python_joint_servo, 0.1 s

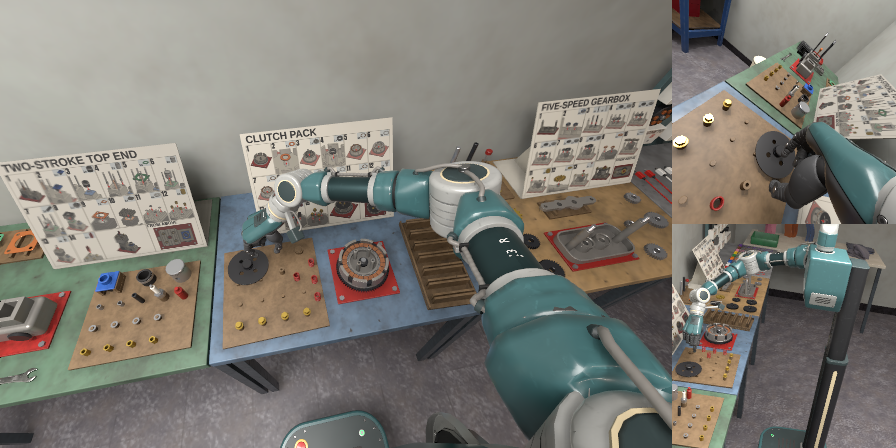R joints 71 19 -98 73 105 -44 -50, 536 86 901, 0 -1 -100, -2 100 -1, 23, tips 15 21 124, 15 73 125, 7 44 74, -10 40 66, -22 39 59. Torso joints 814. Base. Head -11 53. Camera 128 -17 1527, 59 -11 -80, -19 -98 0
arm.servo_j([1.238, 0.332, -1.710, 1.267, 1.834, -0.762, -0.879])
arm.gripper.move(0.023)
arm.move_thumb(0.015, 0.021, 0.124)
arm.move_index(0.015, 0.073, 0.125)
arm.move_middle(0.007, 0.044, 0.074)
arm.move_ring(-0.010, 0.040, 0.066)
arm.move_little(-0.022, 0.039, 0.059)
torso.move(0.814)
base.move(0.000, 0.000, 0.000)
head.move(-0.192, 0.924)

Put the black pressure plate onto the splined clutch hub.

arm.servo_j([1.218, 0.200, -1.700, 1.129, 1.832, -0.761, -0.885])
arm.move_ring(-0.010, 0.040, 0.065)
arm.move_little(-0.021, 0.039, 0.060)
